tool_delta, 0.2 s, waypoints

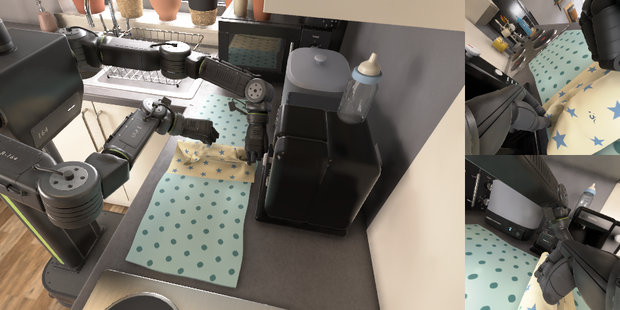R -46 546 647, 38 87 31, 93 -35 -14, 0, tips 18 36 68, 15 37 103, 5 37 63, -9 33 56, -19 32 50. L 69 576 579, 0 100 0, 8 0 100, 0, tips 12 -33 106, 14 -43 105, 5 -38 52, -9 -36 47, -18 -35 43. Camera 615, 2 69 72, 100 -3 0

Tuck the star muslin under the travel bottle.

R482503490500500500500t500501500i500502500m500500501r500500500l500500500 L500500500t503477490i504518491m500500500r500501501l501501501
